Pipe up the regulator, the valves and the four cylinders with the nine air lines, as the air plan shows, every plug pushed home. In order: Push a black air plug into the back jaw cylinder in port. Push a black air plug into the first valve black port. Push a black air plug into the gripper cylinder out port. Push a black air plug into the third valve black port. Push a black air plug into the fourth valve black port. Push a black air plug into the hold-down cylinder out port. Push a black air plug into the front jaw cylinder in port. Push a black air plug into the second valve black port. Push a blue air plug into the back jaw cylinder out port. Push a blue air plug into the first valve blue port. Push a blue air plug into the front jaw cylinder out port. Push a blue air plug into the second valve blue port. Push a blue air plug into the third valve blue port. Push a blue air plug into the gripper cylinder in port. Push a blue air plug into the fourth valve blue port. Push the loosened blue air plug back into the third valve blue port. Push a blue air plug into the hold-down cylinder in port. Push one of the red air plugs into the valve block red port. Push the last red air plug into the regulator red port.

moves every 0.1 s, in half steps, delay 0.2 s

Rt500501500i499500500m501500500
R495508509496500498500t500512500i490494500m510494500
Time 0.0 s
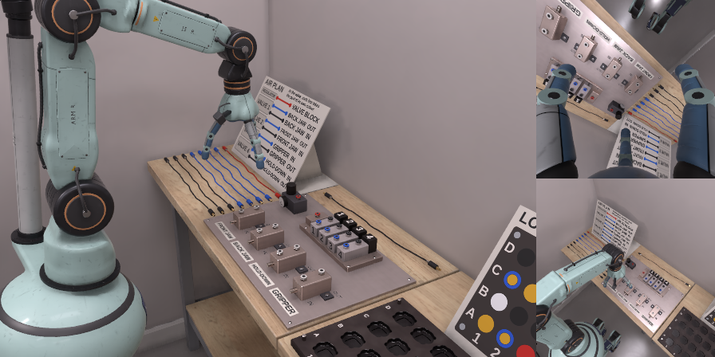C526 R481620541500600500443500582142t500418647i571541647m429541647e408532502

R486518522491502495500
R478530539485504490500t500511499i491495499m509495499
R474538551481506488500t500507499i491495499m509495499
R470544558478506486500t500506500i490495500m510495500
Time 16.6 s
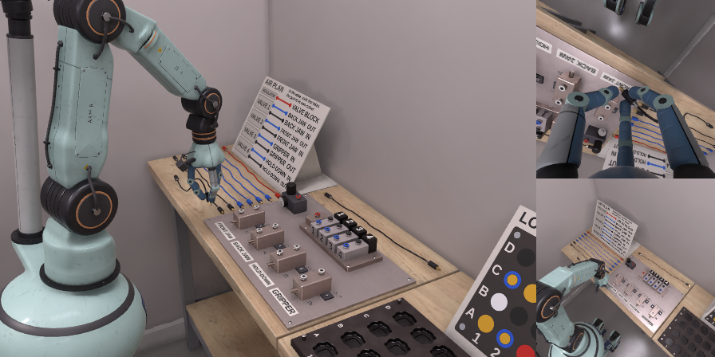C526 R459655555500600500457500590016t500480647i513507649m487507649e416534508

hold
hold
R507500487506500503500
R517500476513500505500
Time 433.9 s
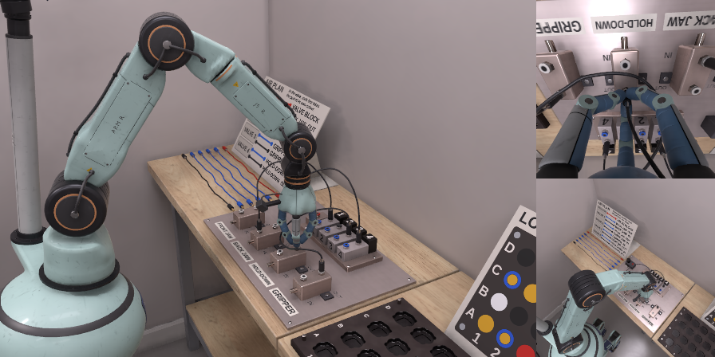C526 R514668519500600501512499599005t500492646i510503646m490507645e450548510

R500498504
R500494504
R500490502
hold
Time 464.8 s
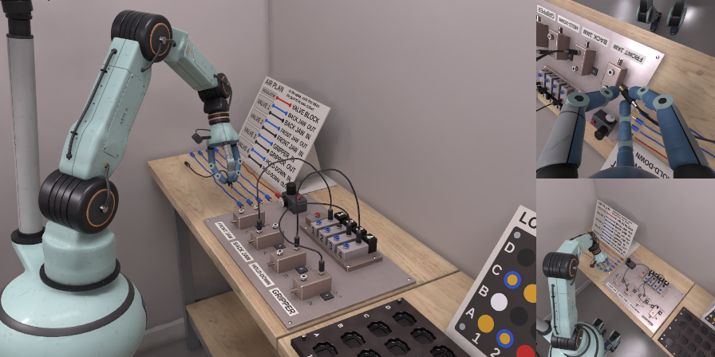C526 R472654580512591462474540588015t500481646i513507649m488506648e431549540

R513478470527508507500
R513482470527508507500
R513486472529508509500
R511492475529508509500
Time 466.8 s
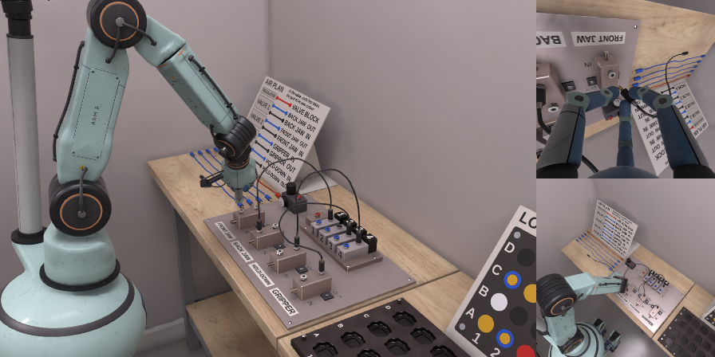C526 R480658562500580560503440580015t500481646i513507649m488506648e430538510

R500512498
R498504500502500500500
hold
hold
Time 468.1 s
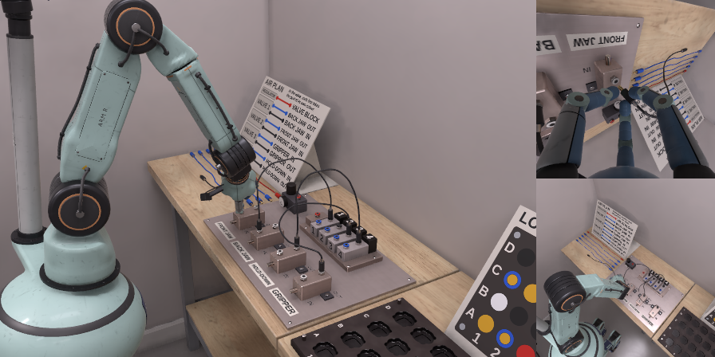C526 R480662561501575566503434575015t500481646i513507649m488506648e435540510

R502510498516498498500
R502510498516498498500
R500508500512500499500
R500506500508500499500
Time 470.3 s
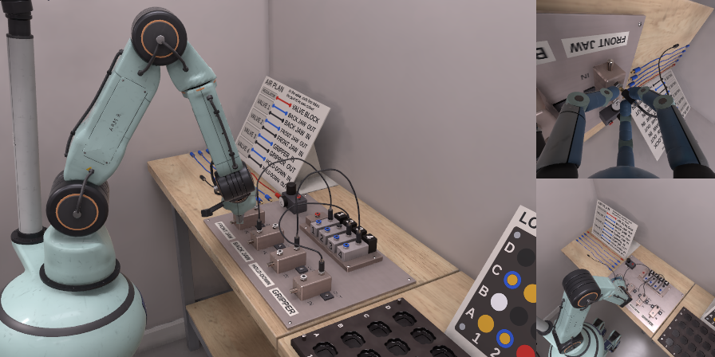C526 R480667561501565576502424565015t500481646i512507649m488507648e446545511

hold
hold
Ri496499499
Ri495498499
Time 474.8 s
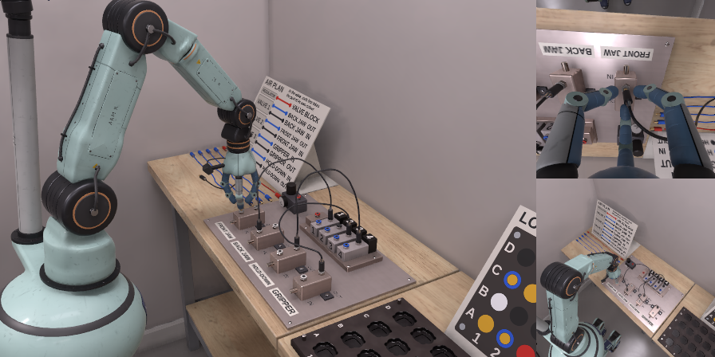C526 R480665565500600500503500600025t500480646i518511647m482510647e433542523

hold
Rt500505500i495497500m504497500
hold
Rm504497500
Rt500505500i495497500m505497500
Rt500505500i495497500m505498500
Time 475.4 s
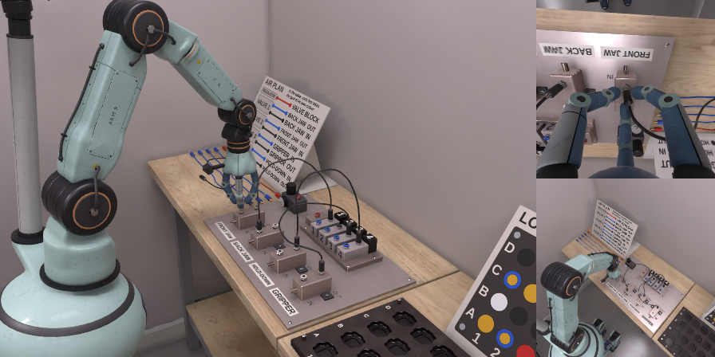C526 R480665565500600500503500600016t500484646i514508647m486508647e433542523

Ri495497500m505497500
Rt500505500i499500499m500500499
R500500500t500505500
Rt500504498i491495496m508496496
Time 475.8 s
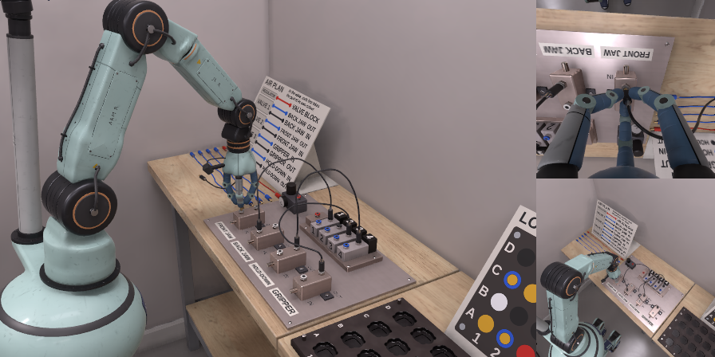C526 R480665565500600500503500600010t500489647i512507648m488506648e433542523

Rt500512493i479488488m521488488
Rt500519486i469482477m531482477
Rt500523484i468482474m533482474
R500502500m533484474
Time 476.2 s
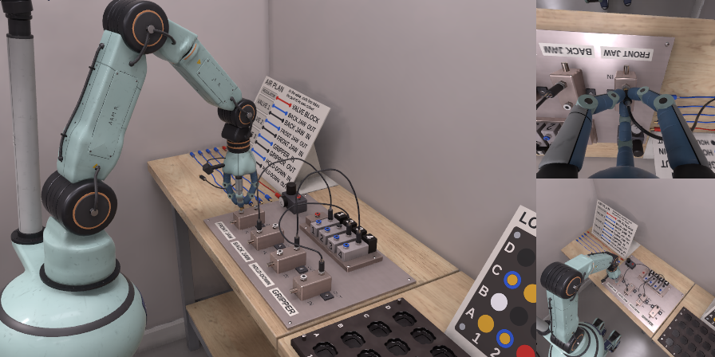C526 R480665565500600500503500600006t500491646i511505647m489505647e433542523

R500506498
R500508498t500521486i468484475
R500510498m532484475
R500512500
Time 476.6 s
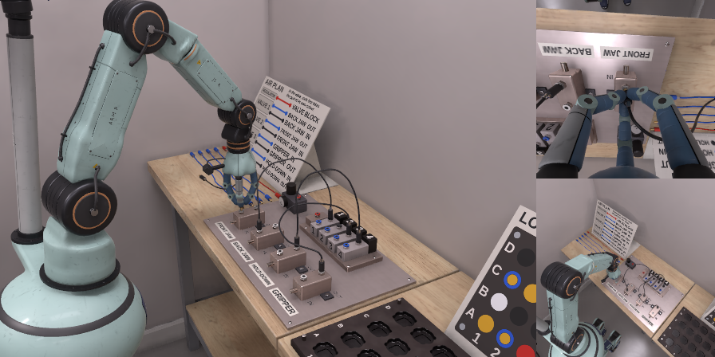C526 R480666565500600500503500600005t500492645i510505647m489505646e433542523

R500514500
R500516498
R500518498
R500520498
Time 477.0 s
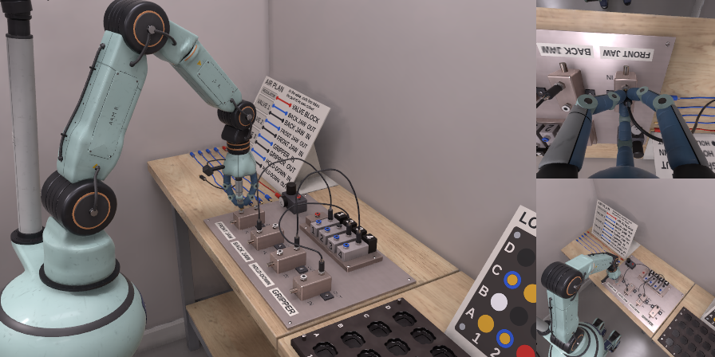C526 R480666564500600501503499600005t500492645i510505646m489505646e434542523

R502522498
R502524500
R500524502
R500524502
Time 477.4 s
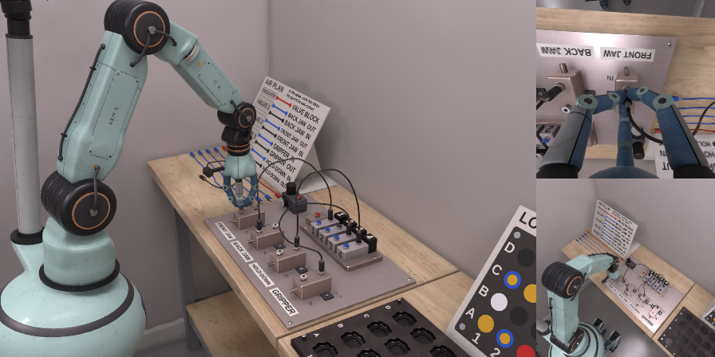C526 R480667564500600501503499600005t500492645i510504646m489504646e434543523

hold
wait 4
R500512502
R500508502
R498506502
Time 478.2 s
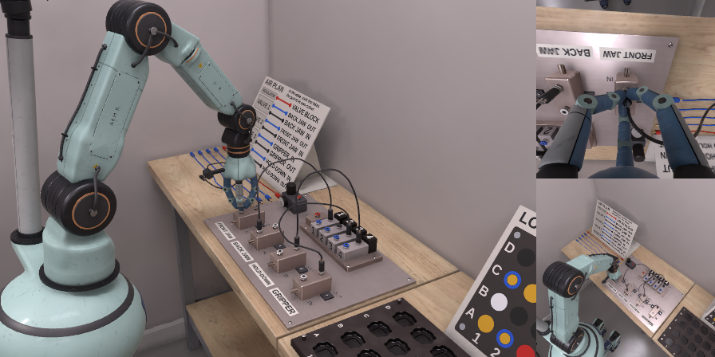C526 R480668564500600501503499600005t500492645i510504646m489504646e434543524

R498502502
R498498502
R500494502
R500494502
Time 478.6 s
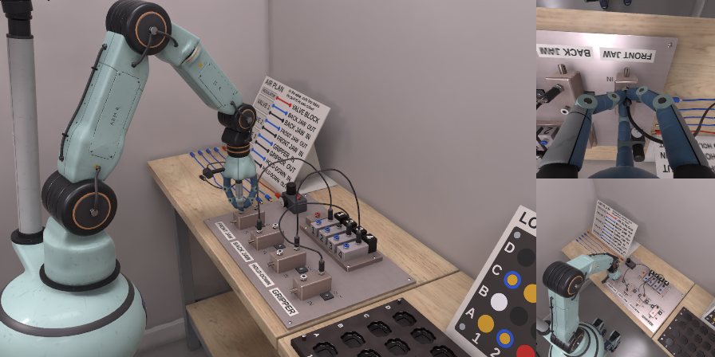C526 R479668564500600500503500600005t500492645i510504646m488504646e434543524

Ri469484475m532484475
hold
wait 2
R500498502t500511493i483491489m518492489
R498500502t500501500i499500500m501500500
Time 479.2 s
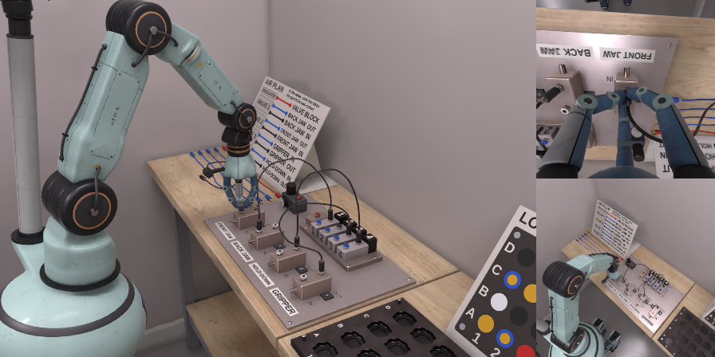C526 R479667564500600500503500600008t500490646i511504647m487504647e434543524

Rt500498500i502501500m498501500
R500496500t500497500i503503500m497502500
R500478500t500492499i507505499m494505499
R500456498t500491500i507506500m495506500
R497448494i504504500m497504500
R499444492t500497501
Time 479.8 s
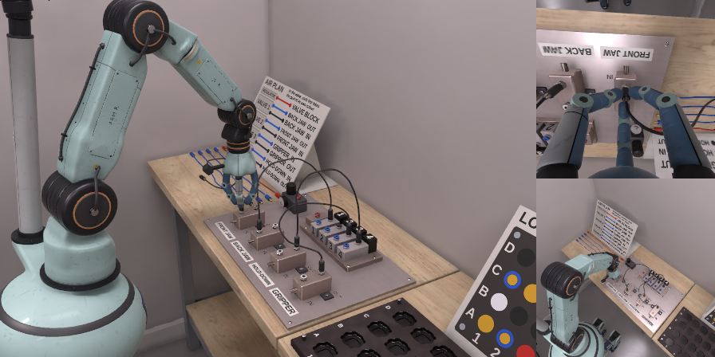C526 R479663564500600500503500600020t500483646i517508646m483508646e432541522

R499446488
R496448484
R494452483
R494454483500498500500
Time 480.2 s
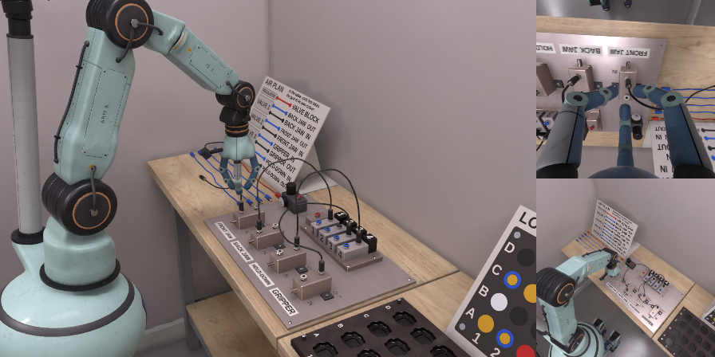C526 R479649561500600501503499600025t500480647i518510647m482510647e425537516

R495466491500492496500
R494480503501484490500
R491482513502476486500
R488476517504470481500
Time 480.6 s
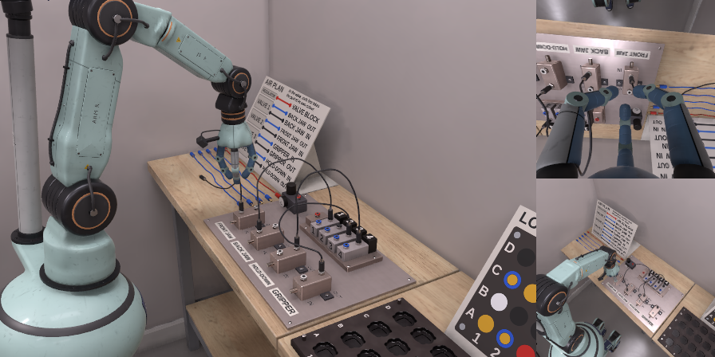C526 R478643560505600501495499600025t500480647i518510647m482510647e420535511

R488474519504468481500
R488478517504468481500
R490480519504468481500
R490484519504468483500
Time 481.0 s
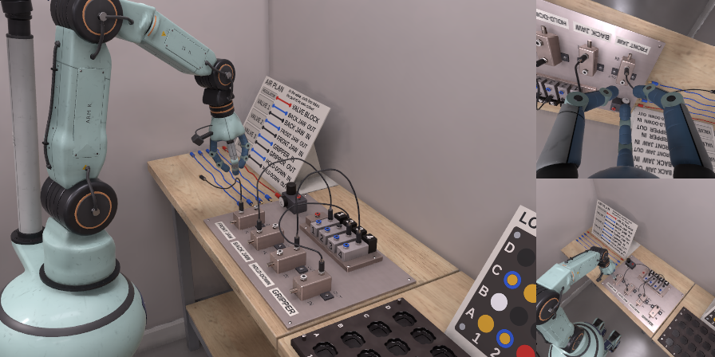C526 R476638564516598506474498597025t500480647i518510647m482510647e413533506

R493490513503480490500
hold
hold
hold
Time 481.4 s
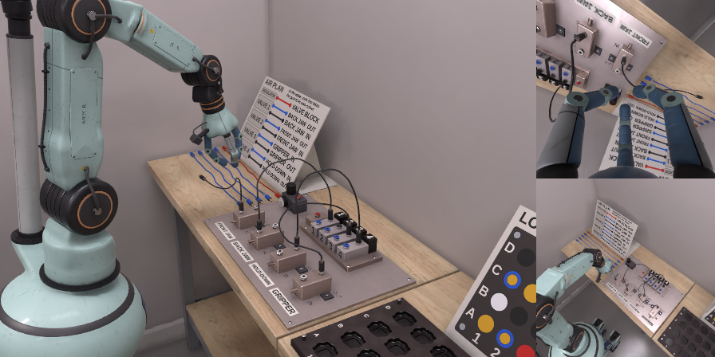C526 R474636567523597511460499591025t500480647i518510647m482510647e410532503

R495496509499486494500t500502499i497498499m503499499
R492492517500474486500t500506498i493496497m507497497
R491494523500468484500t500502499i497499499m503499499
R488498521500468486500t500504499i495497498m505497498
R489500523500468486500t500497502i503502502m497502502
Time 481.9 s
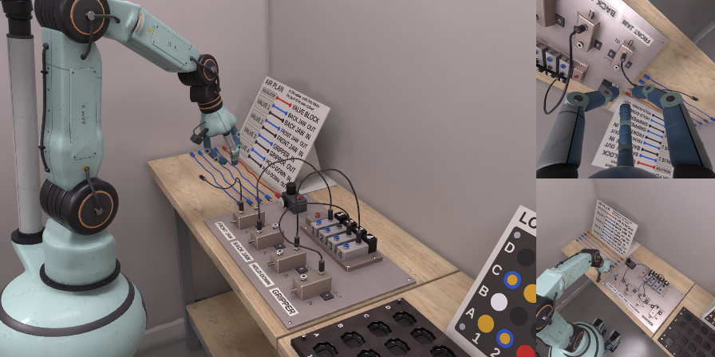C526 R473635569528595514449502586017t500483645i514508645m486508645e409532501

R488502521500468486500
R488502521498468486500t500497501
R489502523498468486500
R489502525501470488500
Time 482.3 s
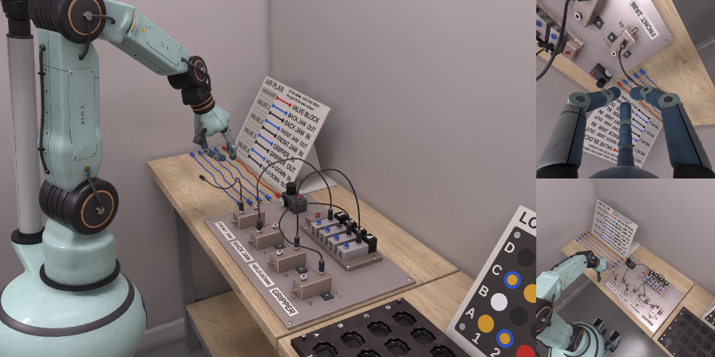C526 R471635575534592521430509571020t500481647i515509646m484509646e408532500

R489502525501470488500
R489502525501470488500
R489502527499470488500
R489504527499470488500
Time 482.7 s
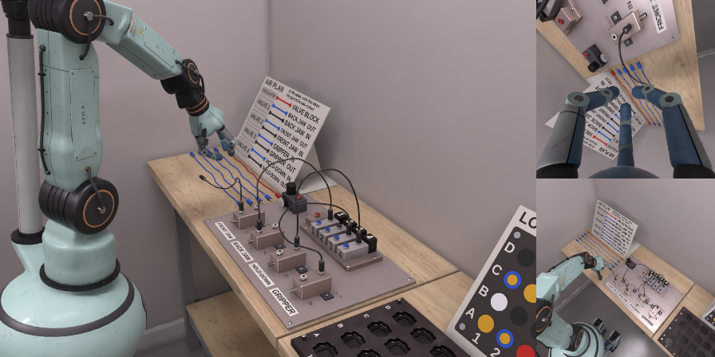C526 R469635580536588529417517553022t500481646i516509647m483510647e409532500

R487504528501470488500
R489504527501472488500
R489502525501472488500
R489502527501470488500
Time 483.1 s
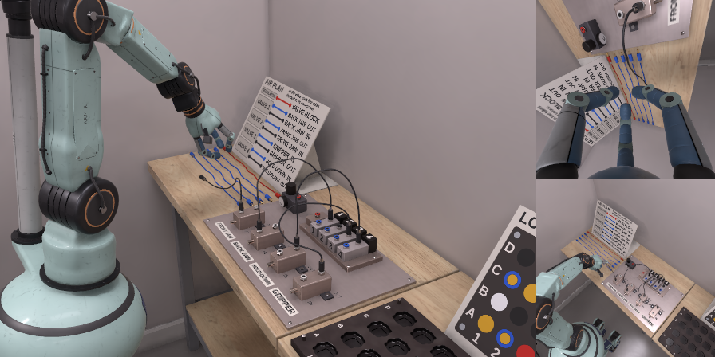C526 R466636587537585538409526531022t500481646i516509647m483510647e410532501

R489502527501470488500
R489502527501472488500
R491504527501472488500
R491504525501472488500
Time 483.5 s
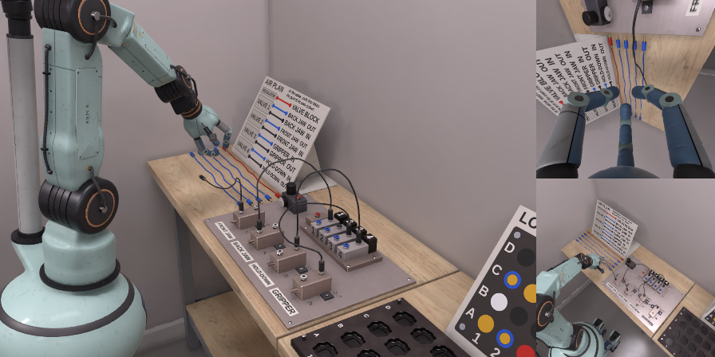C526 R463636594536581546407535510022t500481646i516509647m483510647e411532503

R491504525501474488500
R491504527501474488500
R491506527501474488500
R493506525501472488500
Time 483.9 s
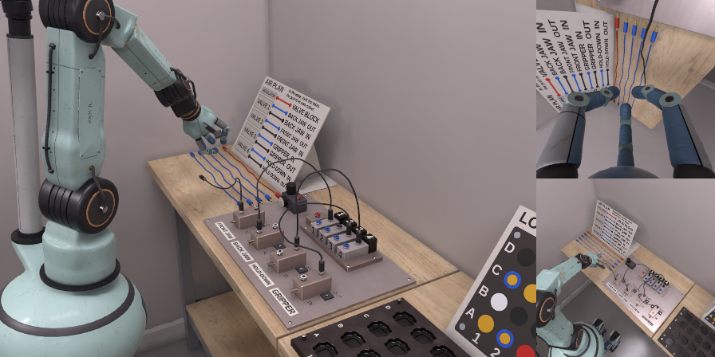C526 R462637599534579552410543494022t500481646i516509647m483510647e412533505

R495504523501474490500
R494506521501478492500
R496506521499482492500
R496506519499482492500
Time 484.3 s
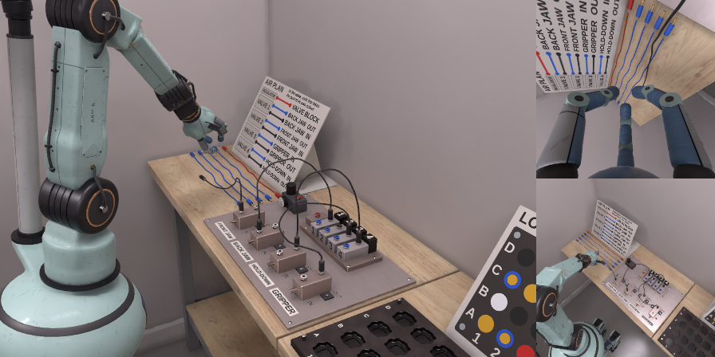C526 R460638604529576558417550477022t500481646i516509647m483510647e414533509

R494508519501480494500
R492508521501476492500
R493510525499474490500
R493512527499474492500
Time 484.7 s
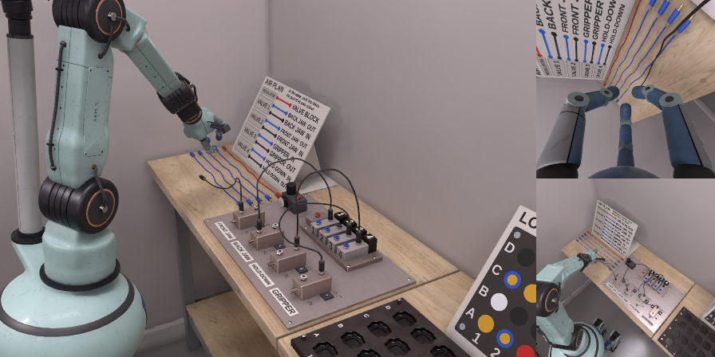C526 R458640609525574562424555465022t500481646i516509647m483510647e416534512

R493512527501474492500
R493512525501476492500
R493514523501476492500
R493514523501474492500
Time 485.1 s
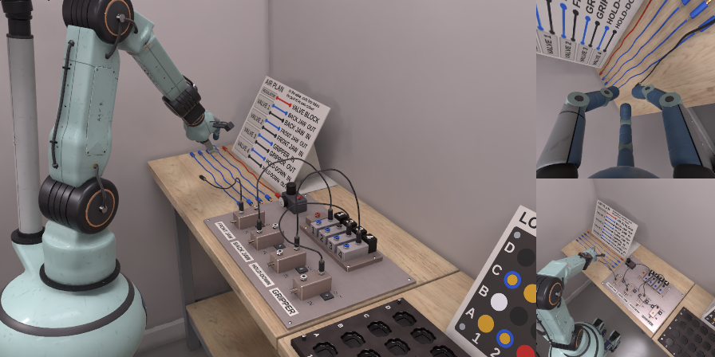C526 R456642614518573566436560451022t500481646i516509647m483510647e419536517

R495516525501474490500
R495516525503474492500
R493514523503474492500
R493516523503474492500
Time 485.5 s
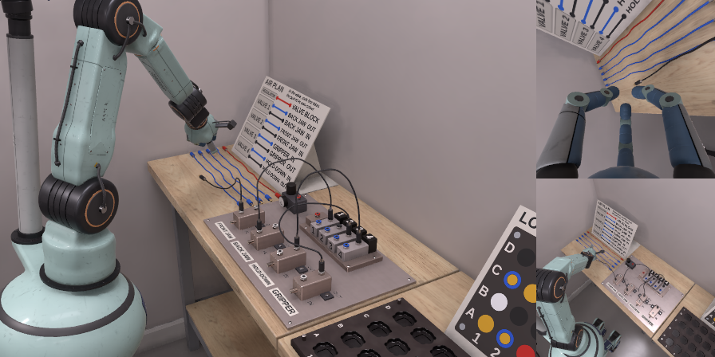C526 R455646620508571570452564440022t500481646i516509647m483510647e422539523

R493516523503476492500
R493518523503476494500
R494518521503474494500
R496516521503474492500
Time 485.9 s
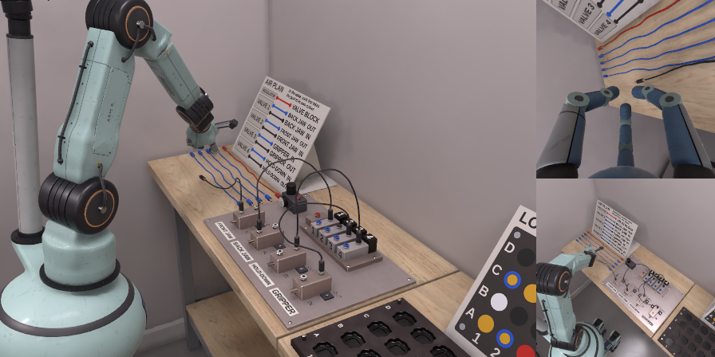C526 R453649625501570572467568434022t500481646i516509647m483510647e426542529

R496516521503474492500
R494516521503476494500
R494516521503476494500
R494520521505474491500
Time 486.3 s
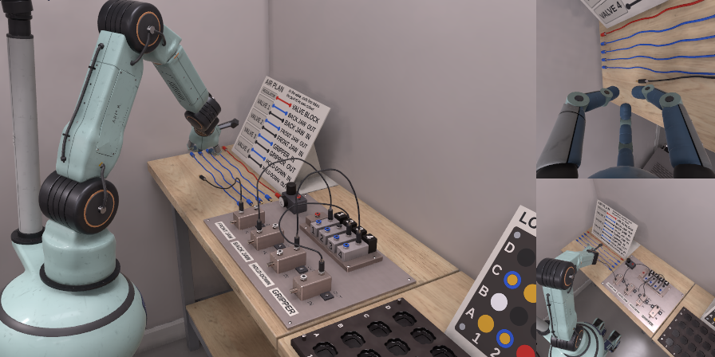C526 R451653629490569572484570431022t500481646i516509647m483510647e430545534

R496520521505474493500
R498520520505474493500
R496522519505474493500
R494524519505476493500
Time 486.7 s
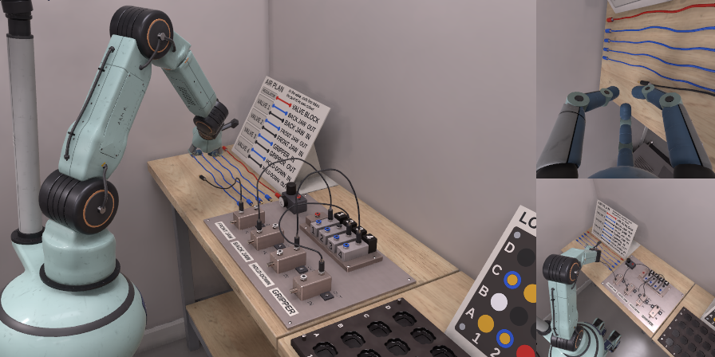C526 R450657634480567571501573432022t500481646i516509647m483510647e434551540

R494524519505474493500
R496522519505474493500
R496524519505474493500
R494524519505474493500
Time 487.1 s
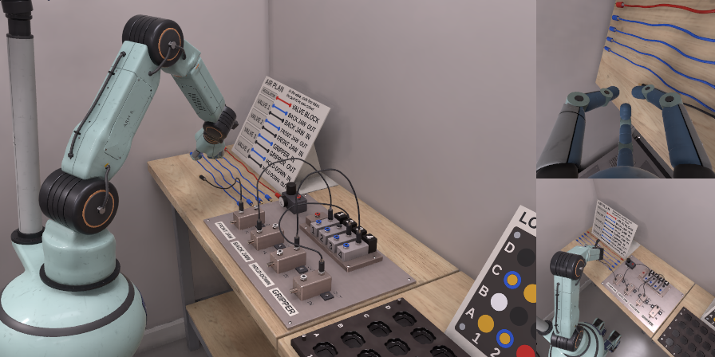C526 R448662638470566569518575436022t500481646i516509647m483510647e438557546

R496520515506478495500
R497514508506486497500
R496512504504494498500
R496514504
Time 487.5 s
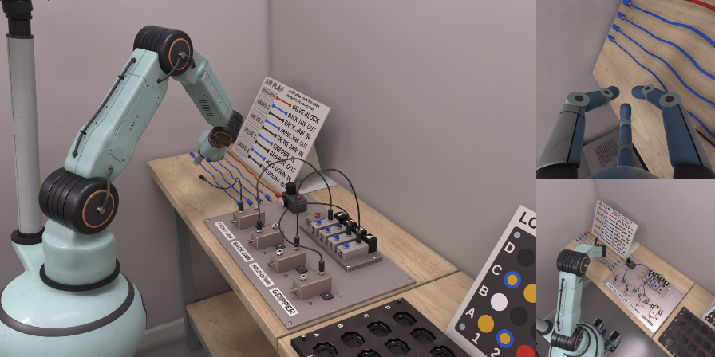C526 R447666641461565565532576443022t500481646i516509647m483510647e442562550

R499520506
R499526508
R499530508
R497530506
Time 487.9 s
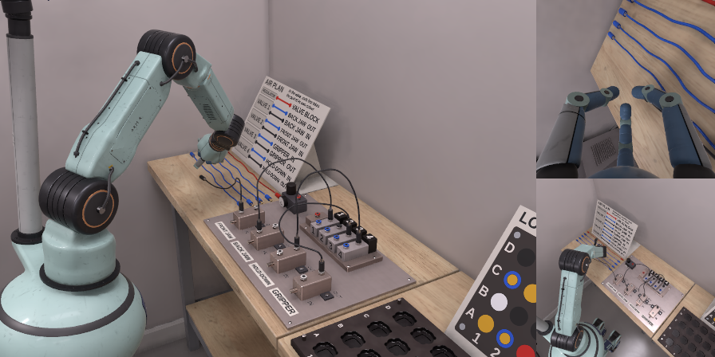C526 R447671643460564566533577445022t500481646i516509647m483510647e443565553

R496526504
R498518504500500500500
R498510502
hold
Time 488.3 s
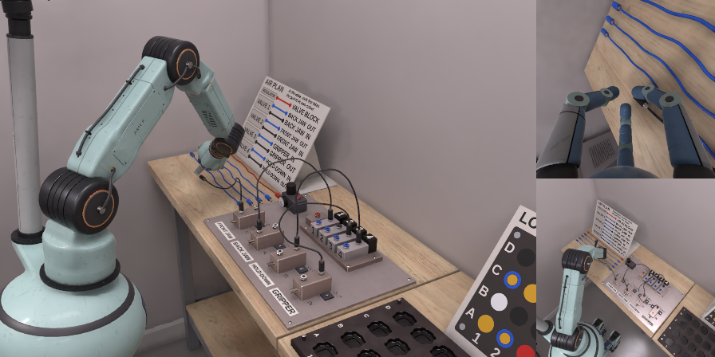C526 R446676644460564566533577445022t500481646i516509647m483510647e444569555

hold
hold
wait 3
R500504496500496500500
R499510492502494502500
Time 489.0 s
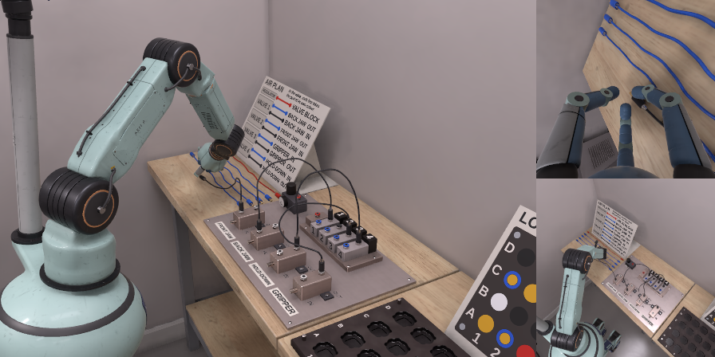C526 R446677644460564565533577445022t500481646i516509647m483510647e444569556

R501512492504494504500
R501512492502494502500
R500514496502496502500
R500514498
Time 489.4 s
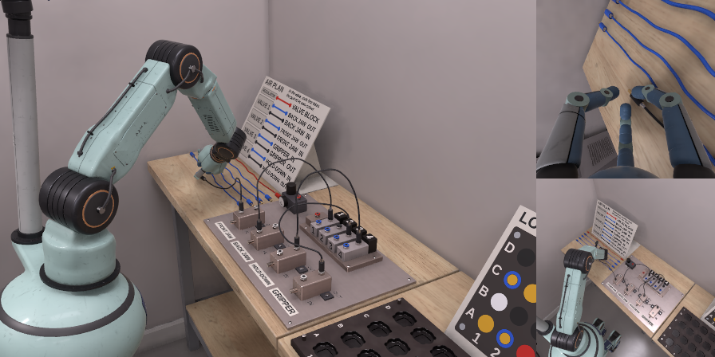C526 R446679642457563565534578448022t500481646i516509647m483510647e446571556

R500514500500498500500
R500514500
R500510502
R500506502
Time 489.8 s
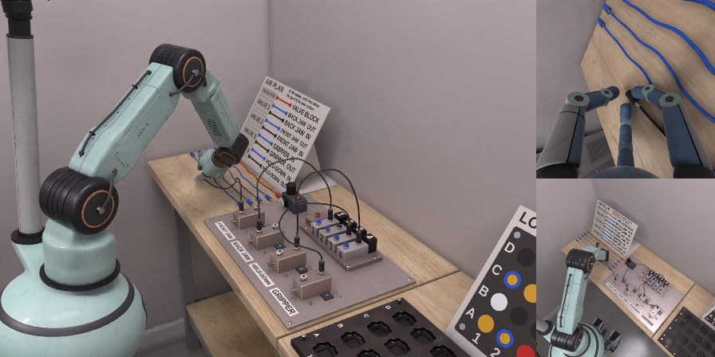C526 R446681642455562564535578449022t500481646i516509647m483510647e447574557

R498504500
R498504500
hold
hold
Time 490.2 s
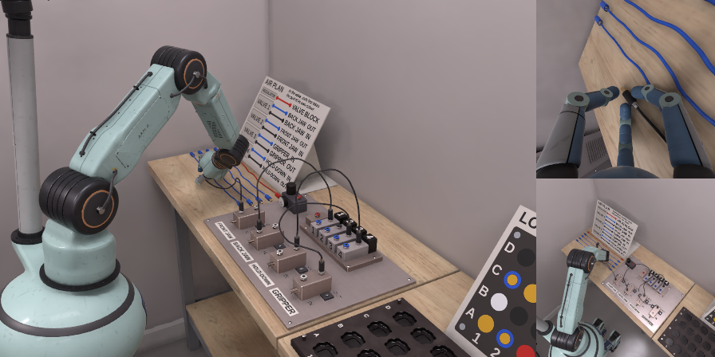C526 R446683642456562564535578449021t500481646i516508647m484509646e447574558

Ri500502500
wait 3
Ri501503500
Rm499502500
Rm499502500
Ri501503501m499502501
Ri493497500m500501500
Rm507496500
Ri493497500m507496500
Ri494497500
Ri493497500
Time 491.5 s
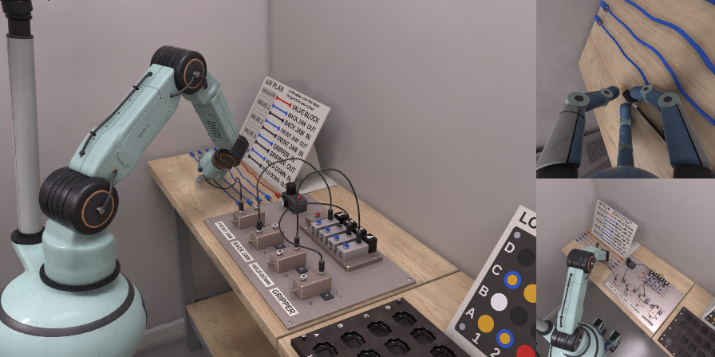C526 R446683642456562564535578449016t500481646i512506646m486508646e447574558

Ri492498500
Ri491500499
Ri487500497
Ri485500494
